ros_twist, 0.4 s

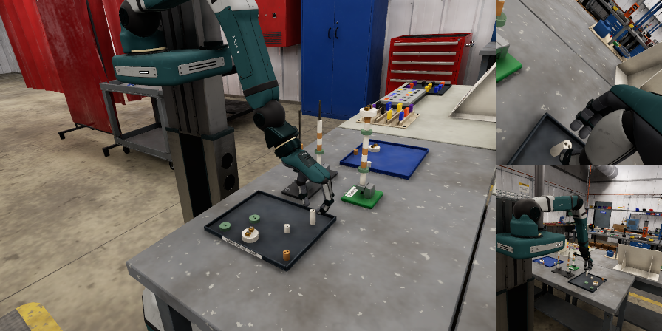R 89 595 60, 0 0 -100, 8 100 0, 27, tips 15 27 124, 21 68 125, 4 68 125. Base. Camera 679 908 473, -69 -59 -42, -62 78 -8

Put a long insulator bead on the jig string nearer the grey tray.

twist: {linear: {x: 0.000, y: -0.002, z: -0.043}, angular: {x: 0.00, y: 0.00, z: 0.00}}
gripper: {position: 0.026}
thumb: {thumb_x: 0.000, thumb_y: 0.000, thumb_z: 0.000}
index: {index_x: 0.000, index_y: 0.000, index_z: 0.000}
middle: {middle_x: 0.000, middle_y: -0.002, middle_z: 0.000}
cmd_vel: {linear: {x: 0.000, y: 0.000}, angular: {z: 0.000}}
